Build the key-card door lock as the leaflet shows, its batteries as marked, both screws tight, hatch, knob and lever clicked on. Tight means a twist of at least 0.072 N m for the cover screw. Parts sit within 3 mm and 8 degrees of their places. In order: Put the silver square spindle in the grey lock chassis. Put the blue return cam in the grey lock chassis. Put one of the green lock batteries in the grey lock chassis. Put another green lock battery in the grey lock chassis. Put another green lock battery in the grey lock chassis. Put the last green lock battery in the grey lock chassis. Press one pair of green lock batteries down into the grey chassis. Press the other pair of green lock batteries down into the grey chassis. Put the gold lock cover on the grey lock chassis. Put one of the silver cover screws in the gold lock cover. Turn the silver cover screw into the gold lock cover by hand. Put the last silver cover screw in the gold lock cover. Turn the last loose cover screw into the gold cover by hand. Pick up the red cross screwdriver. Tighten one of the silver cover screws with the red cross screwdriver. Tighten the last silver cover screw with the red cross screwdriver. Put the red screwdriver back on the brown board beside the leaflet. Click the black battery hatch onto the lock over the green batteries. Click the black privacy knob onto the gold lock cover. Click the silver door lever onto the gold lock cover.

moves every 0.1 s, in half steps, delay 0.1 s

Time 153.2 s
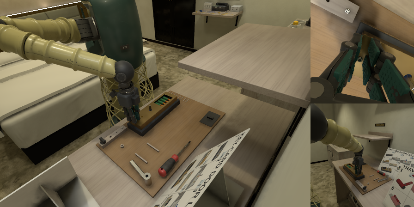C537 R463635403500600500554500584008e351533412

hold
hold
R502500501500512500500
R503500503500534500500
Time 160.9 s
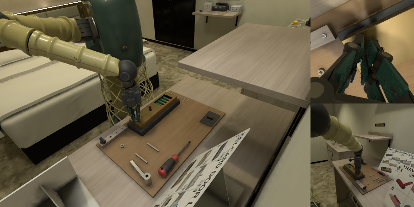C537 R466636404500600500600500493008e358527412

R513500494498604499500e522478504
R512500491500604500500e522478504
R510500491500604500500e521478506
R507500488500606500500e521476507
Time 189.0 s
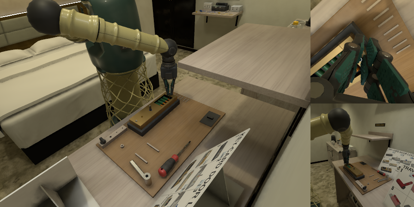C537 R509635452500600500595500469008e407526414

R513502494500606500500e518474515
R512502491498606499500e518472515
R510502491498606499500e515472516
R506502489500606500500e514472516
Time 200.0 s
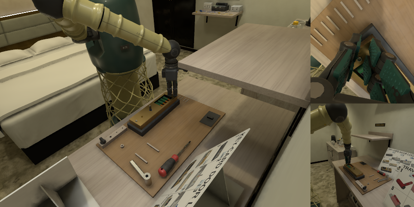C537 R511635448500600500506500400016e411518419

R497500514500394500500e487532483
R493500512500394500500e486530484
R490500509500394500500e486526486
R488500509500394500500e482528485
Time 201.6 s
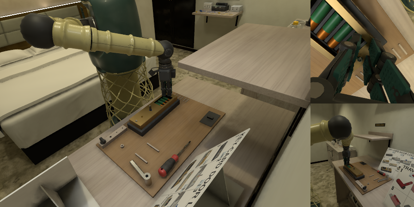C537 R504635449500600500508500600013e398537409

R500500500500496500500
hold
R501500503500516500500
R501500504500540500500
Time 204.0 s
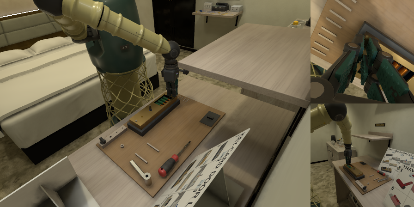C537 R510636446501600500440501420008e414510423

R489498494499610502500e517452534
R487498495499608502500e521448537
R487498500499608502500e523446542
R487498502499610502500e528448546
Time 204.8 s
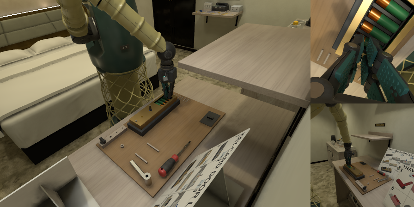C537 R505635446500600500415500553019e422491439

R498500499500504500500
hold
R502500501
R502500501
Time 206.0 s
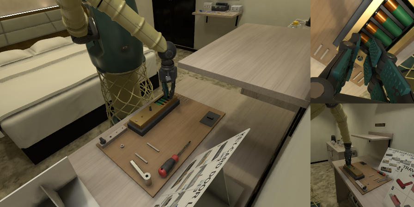C537 R507635445500600500401500513016e418499431

R514500503500390500500e480550461
R512500507500390500500e483552464
R512500509500390500500e486546469
R509500512500388500500e488542474
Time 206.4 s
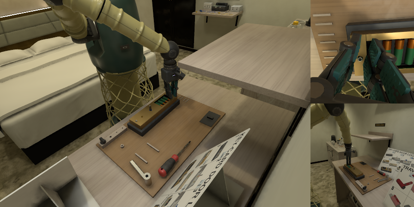C537 R510635445500600500424500435016e414510423

R506500513500390500500e487540476
R503500514500390500500e489538479
R502502513500392500500e490534481
R500500513500394500500e491530484
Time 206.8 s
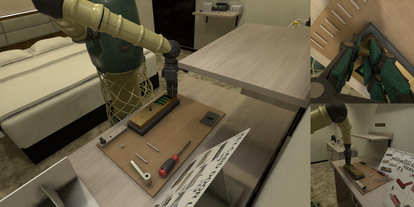C537 R511635448500600500497500400016e411518419

R497500514500394500500e487530483
R495500513500396500500e488528485
R492500510500396500500e486526486
R488500509500394500500e482528485
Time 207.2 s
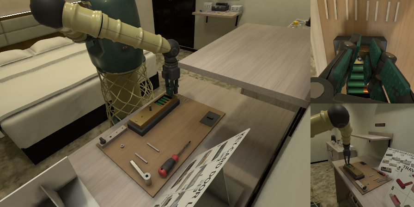C537 R511635451500600500570500429016e409524415

R487500506500394500500e481524487
R488502504500394500500e481524487
R489500500500396500500e481522489
R487500500500398500500e481522489
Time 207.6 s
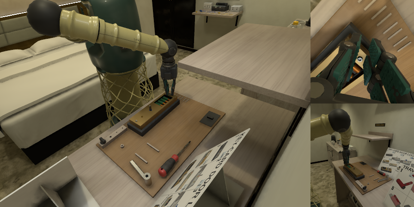C537 R508635452500600500600500501016e404529413

R488500498500400500500e481524489
R489498494500400500500e480520491
R490500492500400500500e482520491
R493502491500400500500e484518492
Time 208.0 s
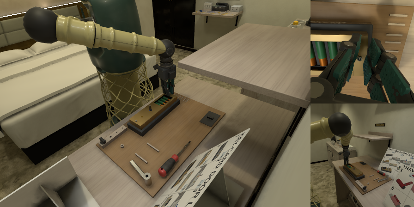C537 R505635451501600500571500570016e400534410

R493500489499404502500e488516493
R495500490499416502500e489516494
R498500493500432500484e491514495
R499500496500460500500
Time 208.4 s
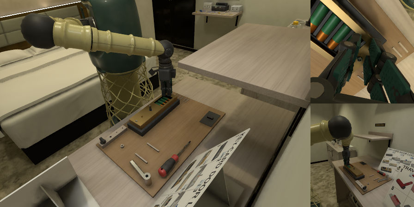C537 R504635450500600500518500598016e398537409

R501500498500486500500
hold
R502500501500502500500
R501500503500520500500
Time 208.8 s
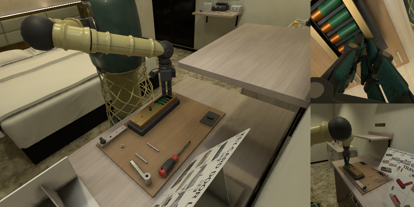C537 R504635449500600500500500600008e397538409

R502500507500544500500e506494502
R503500510500570500500
R507500511500590500500e512484507
R509500512500600500500e514484507
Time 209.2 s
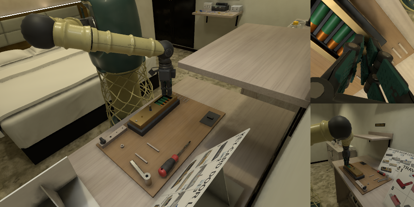C537 R504636450500600500539500592008e400535410

R509500510500600500500e514484507
R512500509501600498500e516482508
R513500505501602498500e516482508
R514500503500602500500e518482509
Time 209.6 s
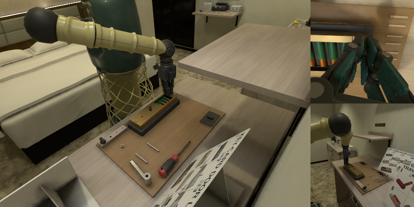C537 R507636452500600500592500539008e404531412

R513500500500602500500e517480511
R513500498498604499500e517476512
R512500496498604499500e517476512
R511500493500606500500e515474512
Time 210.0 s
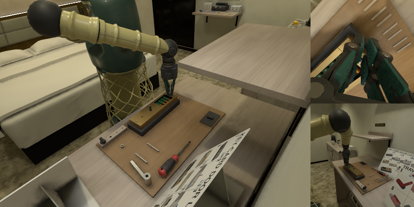C537 R510636452500600500593500463008e408526414

R510500491500606500500e514472514
R506500489498606499500e514472516
R504500489498606499500e512470515
R500500487500606500500e511466517
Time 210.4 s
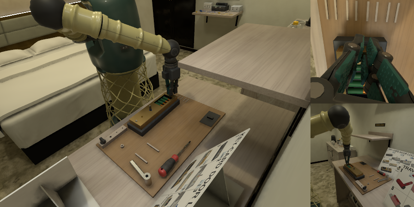C537 R511636449500600500537500407008e410520417

R498500487499604502500e513466517
R496500488499606502500e512464519
R494498487499610502500e511460523
R491498488499610502500e512458526
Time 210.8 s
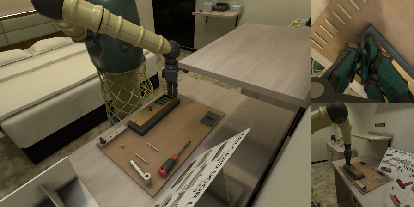C537 R511636446500600501458501409008e412513421

R488498491497610501500e513454528
R488498493497610501500e516452531
R486498497499610502500e517452534
R485498499501610503500e522448540
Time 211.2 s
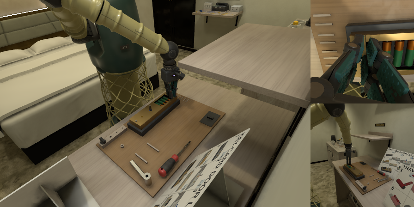C537 R508636444501600500404501471008e415503427

R486498503501610503500e528446546
R488498504499594502500e527454544
R492498505499572502514e523464536
R497498503499544502510e515478523
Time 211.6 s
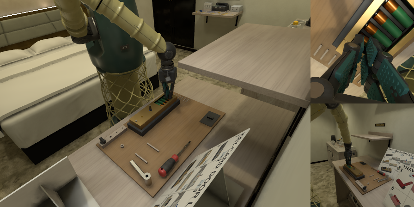C537 R505636445500600500410500544008e420493436

hold
R498500499500502500500
hold
hold
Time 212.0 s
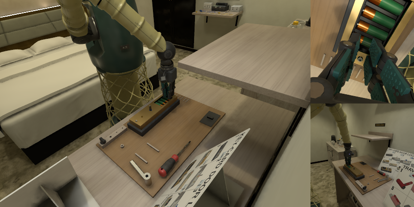C537 R505636445500600500417500556018e421492437

hold
R504500499500476500503
R507500498500446500500
R510500497500418500496e476542460
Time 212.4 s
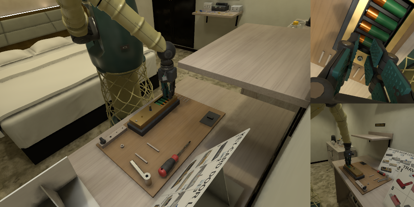C537 R506635445500600500408500538021e420495435

R513500498500400500500e471554451
R513500498500392500500e476554455
R514500503500390500500e481550463
R512500507500390500500e486546469
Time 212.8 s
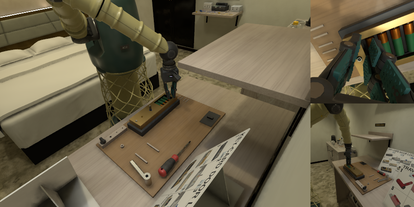C537 R509635445500600500408500461016e414506425

R511502510500392500500e489544473
R509500510500394500500e490542475
R507500511500394500500e490536480
R505500515500394500500e492538480
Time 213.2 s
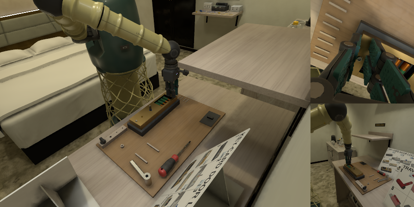C537 R511635446500600500466500406016e412515420

R503502516500394500500e492534482
R499502515500394500500e489530483
R495500513500394500500e486530484
R493500512500394500500e486530484
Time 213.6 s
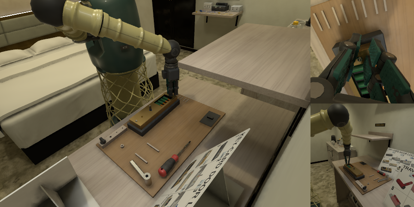C537 R511635450500600500544500410016e410522416

R492500510500394500500e486526486
R490500509500394500500e485522488
R488500509500396500500e483524488
R488500504500398500500e481524487
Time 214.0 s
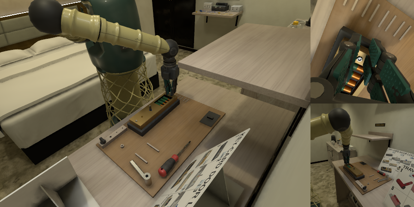C537 R509636452500600500595500469016e407528414

R487500500500398500500e481522489
R487502500500400500500e481522489
R488500498500398500500e480518491
R489500494500398500500e482518491
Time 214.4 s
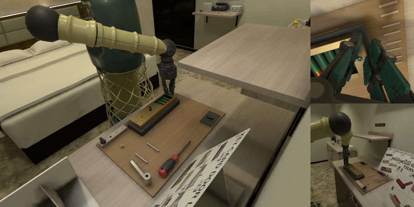C537 R506636452500600500590500545016e402532411

R490500492500398500500e482522491
R493500491500402500500e484520492
R493500489500402500500e486518493
R495500490500412500500e489516494
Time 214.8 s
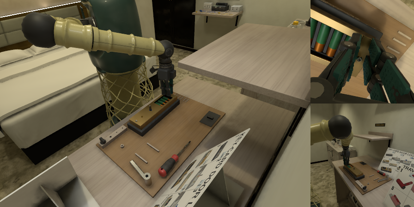C537 R504636450501600500534500594016e398536409

R499500491499426502500e493514495
R500500494499450502484
R501498498500478500500
hold
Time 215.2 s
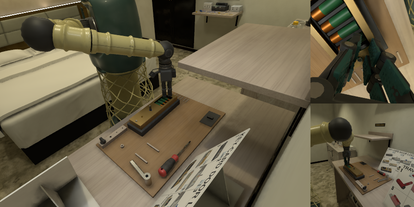C537 R504636449500600500496500600008e397538409

hold
R499498502500514500500
R500498506500538500500
R501498509500562500500e508492503
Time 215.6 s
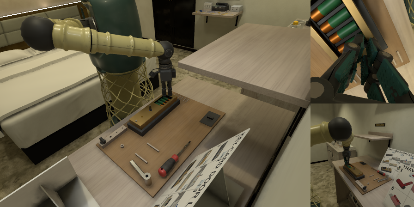C537 R504636449500600500510500600008e398537409

R504498512500582500500e509490503
R506498513500594500500e512482507
R509498512500600500500e514482507
R509498510500600500500e514482507
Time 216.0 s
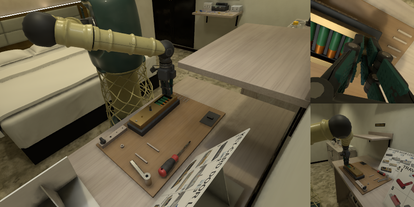C537 R505636451500600500570500571008e401534410

R511498506501602498500e516484508
R513498505501602498500e516478510
R512498502500602500500e517478511
R513498500500600500500e516480510
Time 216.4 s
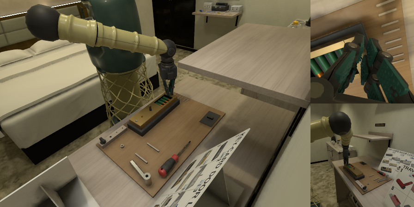C537 R508636452500600500600500502008e405530412

R512498496500602500500e516478510
R513498494498604499500e517476512
R511498493498606499500e516474514
R508498490498606499500e514468516
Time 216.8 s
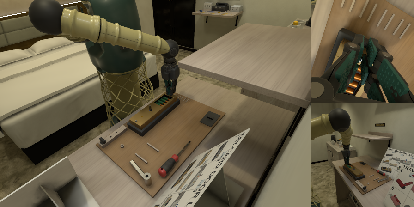C537 R511636451500600500572500430008e408525415

R506498489498606499500e512472513
R505498487499606502500e512470515
R500498487499606502500e513466517
R498498487497606501500e510464519
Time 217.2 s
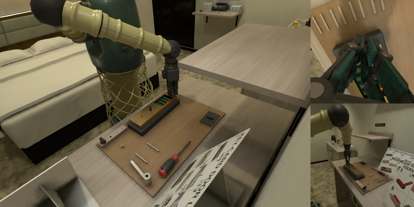C537 R512636448500600501499501400008e411519418

R496498488497606501500e510460520
R493498489500606500500e508462520
R491498490500606500500e511458523
R488498493499606502500e513454528
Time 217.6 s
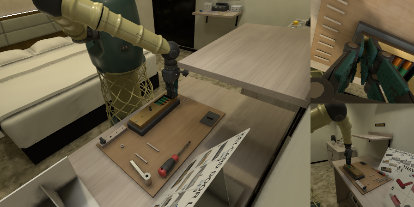C537 R510636445501600501427501431008e412511422

R487498495499606502500e516454531
R486498497499606502500e517452534
R485496501499608502500e521450537
R487496502501608503500e523448542
